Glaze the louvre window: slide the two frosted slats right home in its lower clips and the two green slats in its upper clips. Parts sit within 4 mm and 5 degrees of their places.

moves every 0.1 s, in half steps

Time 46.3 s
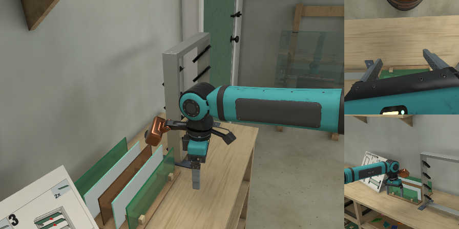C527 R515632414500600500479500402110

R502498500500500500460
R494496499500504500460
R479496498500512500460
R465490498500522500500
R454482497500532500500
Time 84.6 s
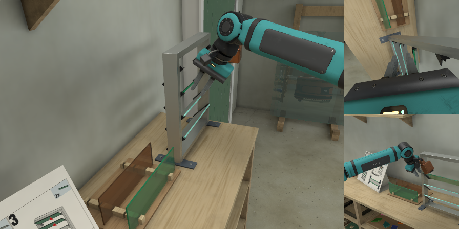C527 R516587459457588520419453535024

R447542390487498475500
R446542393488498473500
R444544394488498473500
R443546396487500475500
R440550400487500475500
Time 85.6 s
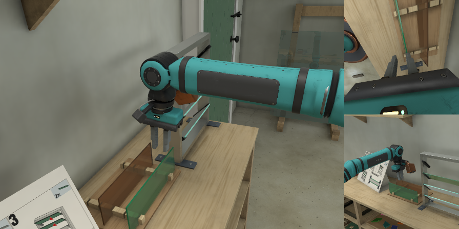C527 R486614418495600503408494539024

R454580485493500488500
R472566497494500492500
R489544500496500495500
R498526501
hold
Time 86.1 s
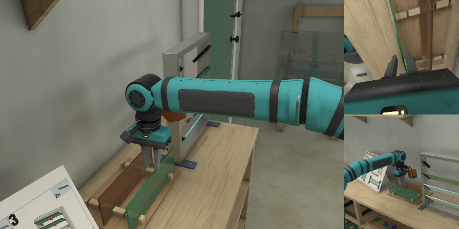C527 R481626417500600500408500539024

hold
hold
R501516497502500499500
R503536497
R502554495
R503558497
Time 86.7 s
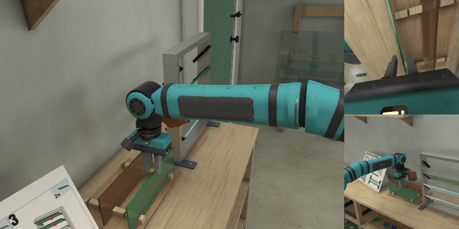C527 R481633417500600500408500539024

R501550497
R502538499
R502522499500500500500
R502514499
hold
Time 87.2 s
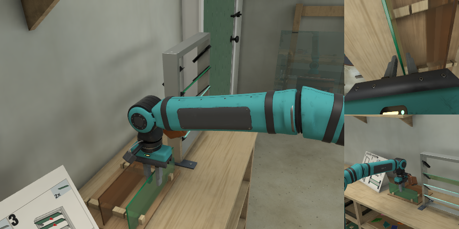C527 R481642417501600500408500539024

hold
hold
R502498499500500500476
hold
hold
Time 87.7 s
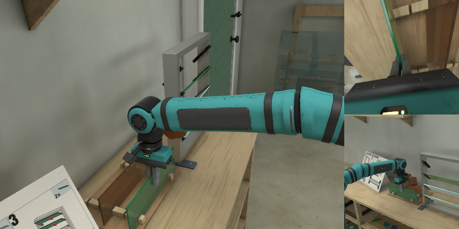C527 R481642417501600500408500539005

hold
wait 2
R501476497
R501454497
R503426497502500504500
R505406498503500507500
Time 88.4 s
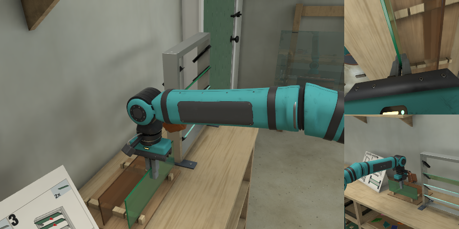C527 R481633417500600501408499539005

R514388498504500509500
R527380501506500513500
R546384510506500515500
R561390524507500516500
R571400537508500518500
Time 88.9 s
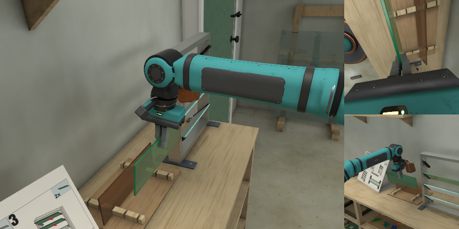C527 R490607420488599505409487539005

R577406547508500518500
R579410555511500519500
R576412559511500519500
R571414563511500521500
R568416567509502522500
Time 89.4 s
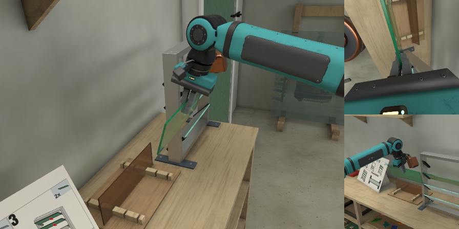C527 R507587434472595512412470537005

R567416569509502522500
R566416572511502521500
R563416575511500521500
R562416578511500521500
R561420580511502521500
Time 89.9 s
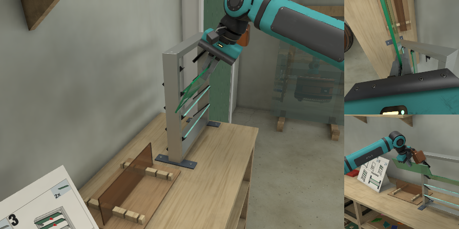C527 R522568452456588519419452534005

R560424585511502521500
R558426588511502521500
R554430594509500520500
R547436599508500518500
R540444603508502518500
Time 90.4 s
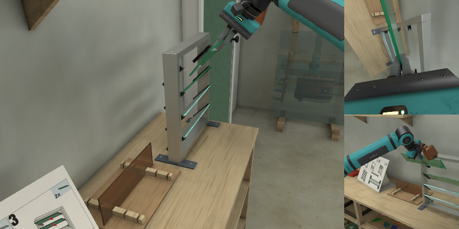C527 R534552474443578525428437530005

R526464606509502516500
R512482604508502514500
R495504587507500510500
R483516562504500509500
R480518530
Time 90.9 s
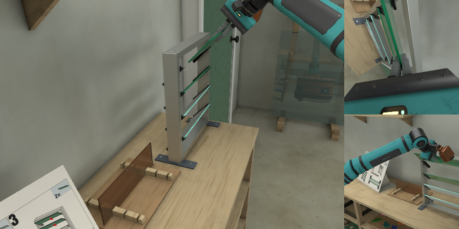C527 R534552495436571528434430528005

R487512510
R494504501
hold
hold
R503496497501500502500
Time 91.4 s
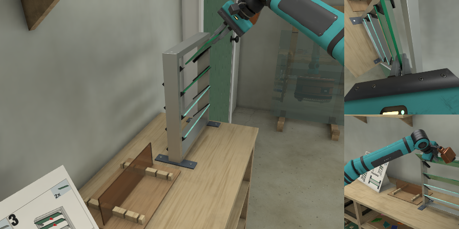C527 R533553496436571529435430528005

hold
hold
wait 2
R495500498
R487506501
R484512503
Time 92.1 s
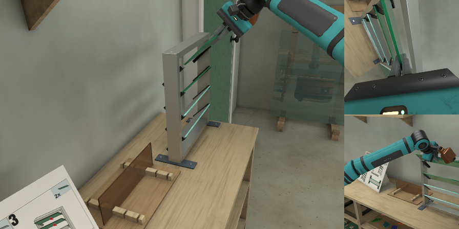C527 R532554497435571529435429528005

R486514504
R486516502
R484518503
R476524506
R470532511
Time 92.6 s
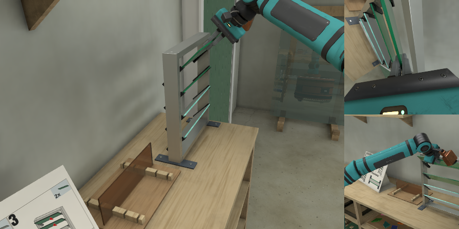C527 R527560498435571529435429528005

R461540515
R457544517
R457542517
R463538514
R474526509
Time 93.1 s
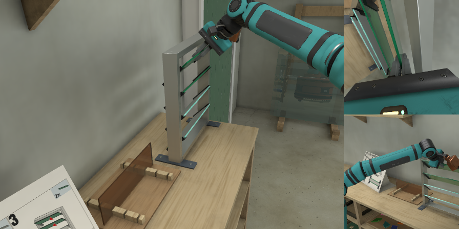C527 R517571503435571529435429528005

R485514505
R496502500
hold
R499498498
hold
hold
R501496497
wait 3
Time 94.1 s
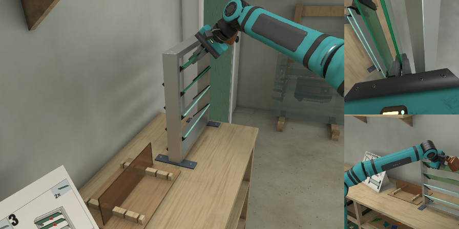C527 R515573504436571529435429528005

R501498497500500500514
R501498497500500500509
hold
hold
R507492495
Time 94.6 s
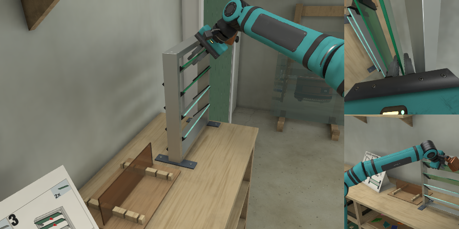C527 R515573504436571529435429528014

R516482491
R530466484
R549448476
R561434469500500500540
R564428467500500500540
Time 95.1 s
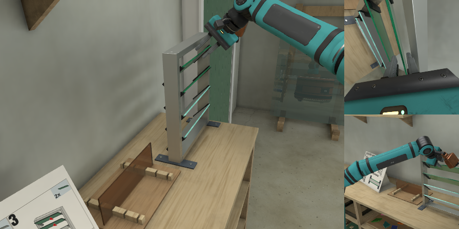C527 R524563499436571529435429528037

R561434471500500500540
R551444477
R538460483
R526474489
R514484492
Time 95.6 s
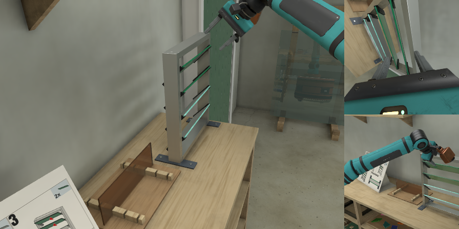C527 R534553496436571529435429528066

R508492494
hold
hold
hold
hold
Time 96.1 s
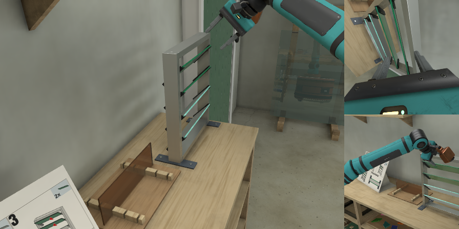C527 R534552495436571529435429528066

hold
hold
hold
hold
hold
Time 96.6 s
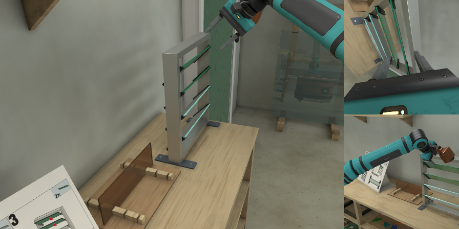C527 R534552495436571529435429528066

done
